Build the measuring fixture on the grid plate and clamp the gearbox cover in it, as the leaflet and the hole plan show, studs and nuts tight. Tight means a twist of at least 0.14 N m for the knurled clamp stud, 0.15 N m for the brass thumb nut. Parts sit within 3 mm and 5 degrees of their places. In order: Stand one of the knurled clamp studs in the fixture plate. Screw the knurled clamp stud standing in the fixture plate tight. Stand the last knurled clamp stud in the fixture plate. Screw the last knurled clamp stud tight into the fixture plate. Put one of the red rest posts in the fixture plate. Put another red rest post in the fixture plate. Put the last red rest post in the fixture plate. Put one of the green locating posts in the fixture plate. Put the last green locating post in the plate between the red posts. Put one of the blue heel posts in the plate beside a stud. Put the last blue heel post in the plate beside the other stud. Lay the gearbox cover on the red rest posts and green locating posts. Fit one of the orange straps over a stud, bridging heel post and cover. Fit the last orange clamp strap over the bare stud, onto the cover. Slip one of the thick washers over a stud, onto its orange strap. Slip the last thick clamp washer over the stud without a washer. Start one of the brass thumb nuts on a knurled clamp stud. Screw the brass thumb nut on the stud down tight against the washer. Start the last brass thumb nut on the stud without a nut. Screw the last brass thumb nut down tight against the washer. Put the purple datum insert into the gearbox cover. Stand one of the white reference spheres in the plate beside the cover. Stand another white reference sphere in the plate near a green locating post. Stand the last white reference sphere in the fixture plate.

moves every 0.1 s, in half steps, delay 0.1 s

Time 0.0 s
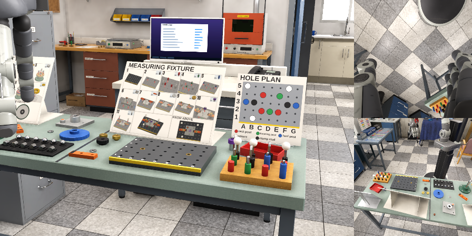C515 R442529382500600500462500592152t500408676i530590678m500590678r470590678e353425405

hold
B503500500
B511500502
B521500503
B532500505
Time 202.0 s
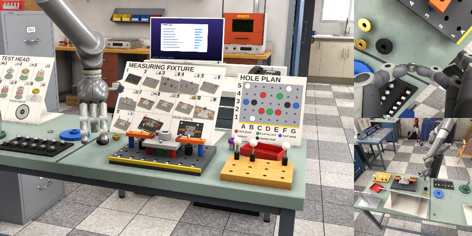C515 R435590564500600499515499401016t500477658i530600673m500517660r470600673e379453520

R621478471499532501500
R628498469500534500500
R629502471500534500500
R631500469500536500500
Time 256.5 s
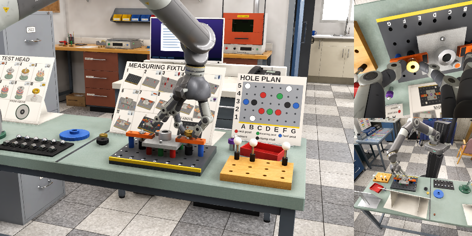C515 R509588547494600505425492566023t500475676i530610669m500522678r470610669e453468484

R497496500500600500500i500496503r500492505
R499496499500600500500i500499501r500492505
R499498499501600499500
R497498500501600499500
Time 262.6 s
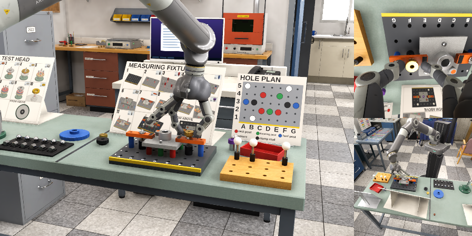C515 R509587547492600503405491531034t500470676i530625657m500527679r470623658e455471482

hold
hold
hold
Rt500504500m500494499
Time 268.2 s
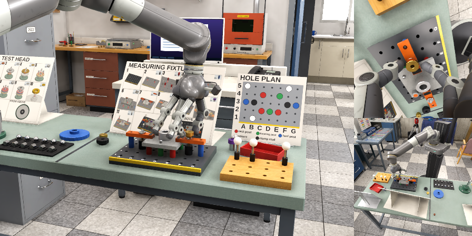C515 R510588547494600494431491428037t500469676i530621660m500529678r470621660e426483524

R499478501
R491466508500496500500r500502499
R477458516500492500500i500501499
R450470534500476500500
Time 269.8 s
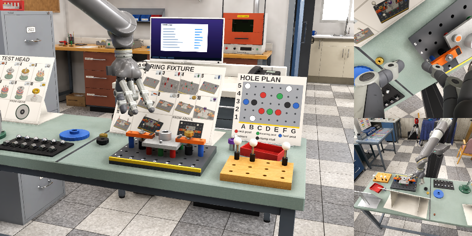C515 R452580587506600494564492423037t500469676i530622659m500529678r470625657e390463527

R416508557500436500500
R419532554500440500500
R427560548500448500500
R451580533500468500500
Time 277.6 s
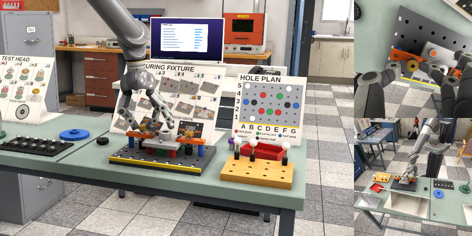C515 R472586560508600498597492479023t500475675i530594676m500522678r470594676e406454515

R500500503500608500500
R501498501499606499500
R501498501499608499500
R499500501500608500500
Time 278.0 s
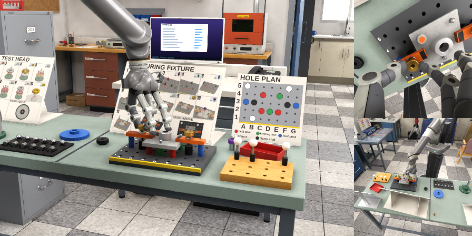C515 R472586560504600492550491414023t500475675i530594676m500522678r470594676e400461523

R500500500500608500500
R501500501500608500500
R499500501500608500500
R500500500500608500500
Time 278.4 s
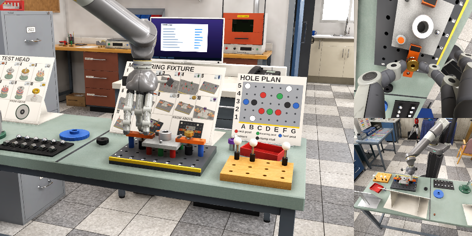C515 R472586559497600492469491405023t500475675i530594676m500522678r470594676e396468529

R500498500500606500500
R499498501500600500500
R499498501500562500500
R499498501500520500500
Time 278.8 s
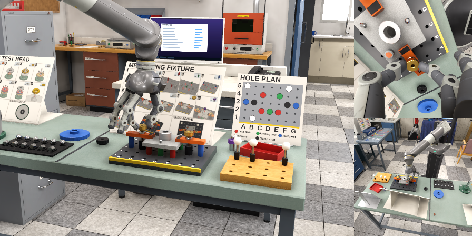C515 R472586559492600496412491453023t500475675i530594676m500522678r470594676e393474532

hold
hold
R500500500500500500500
hold
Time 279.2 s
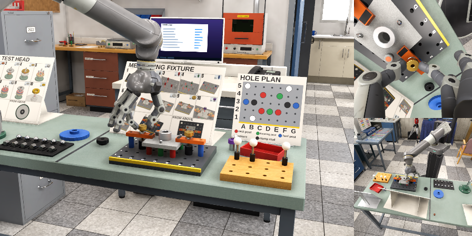C515 R472586559492600497410491457023t500475675i530594676m500522678r470594676e393474532

hold
hold
R500500500500500500500
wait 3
R500500500500498500500t500510497m500484495
R499500501500496500500t500503499m500495499
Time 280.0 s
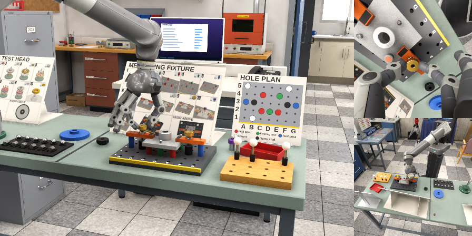C515 R472586559492600497410492456023t500475675i530594676m500522678r470594676e393474532

R499500501500496500500t500499500m500501500
R499500501500492500500t500498500m500502500
R499500501500472500500t500497500m500503500
R500500500500448500500
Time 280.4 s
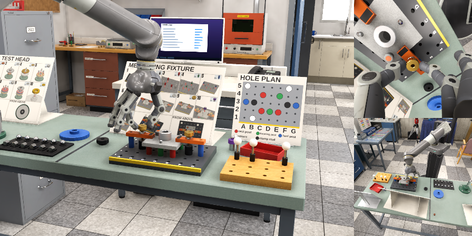C515 R472586559492600496414492450028t500473675i530594676m500524678r470594676e394473532

R501500499500420500500i500502499r500502499
R501498499500398500500i500511495m500502500r500511495
R500498500500390500500i500516491r500517491
R499498499500388500500i500520488r500521488
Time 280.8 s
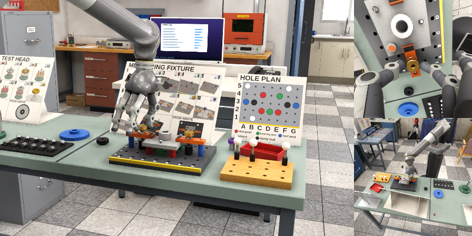C515 R472586560496600492462491408032t500471675i530600673m500526678r470600673e397467528

R499500499500386500500i500519487r500518487
R500500500500388500500i500514490r500513490
R500500500500388500500i500508494r500508493
R499500499500388500500i500504497
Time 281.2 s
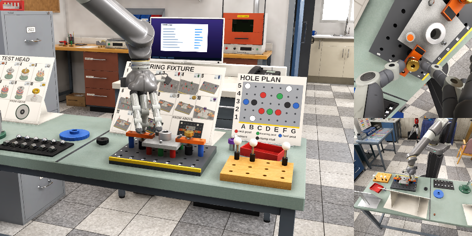C515 R472586560504600492546491412033t500471675i530621660m500527678r470621660e401460522

R499500499500388500500i500502498
R499498499500388500500i500501499
R499498499500388500500r500501499
R500498497501390501500
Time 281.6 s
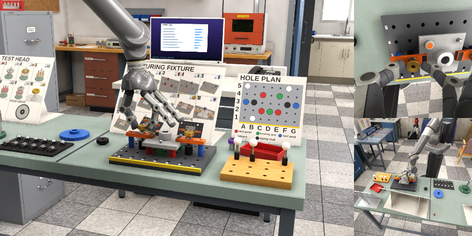C515 R471586560509600497597491479033t500471675i530624657m500527678r470624657e408453513

R501500499501390501500
R501500499500392500500
R500500500500394500500
R500500500501394501500
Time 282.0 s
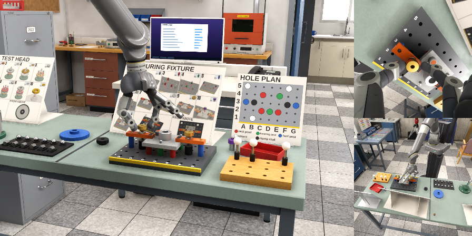C515 R471586560508600505580491559033t500471675i530625657m500527678r470624657e418449504

R501500499501394501500
R504498499500396500500
R501500499499398501500
R500502500499400501500
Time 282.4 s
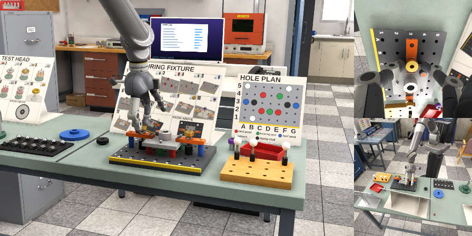C515 R471586560502600509512491599033t500471675i530625657m500527678r470624657e429450496

R500502500501398501500
R503498500501398501500
R503498500500398500500
R501500501500398500500
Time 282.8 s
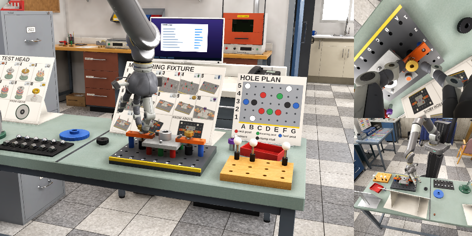C515 R471586559495600507438491578033t500471675i530625657m500527678r470624657e438454490

R500502500499398501500
R500500500500398500500
R499500501500396500500
R499500501500394500500
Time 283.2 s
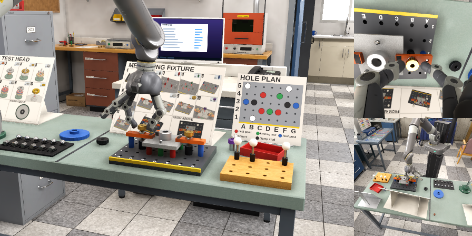C515 R471586559492600501401492511033t500471675i530625657m500527678r470624657e444459487

R500502500500396500500
R500500500500430500500
R500500500500474500500
hold
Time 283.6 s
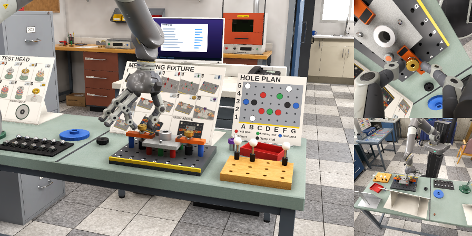C515 R472586559492600496414491450033t500471675i530625657m500527678r470624657e446461487

hold
Rt500504501m500495500
hold
Rt500504500m500495500
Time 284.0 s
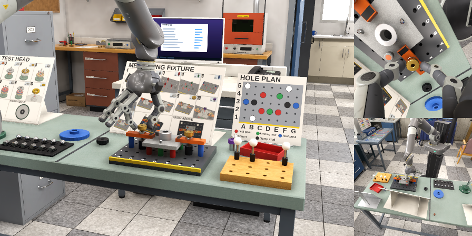C515 R472586559492600496414492451028t500473676i530625657m500524678r470624657e446461487

Rt500501500m500498500
Rt500505498i500498502m500492497r500498502
Rt500511496i500493506m500483494r500496504
Rt500516494m500476490r500493506
Ri500492506r500492506
R500500500500508500500t500516495i500492506r500492506
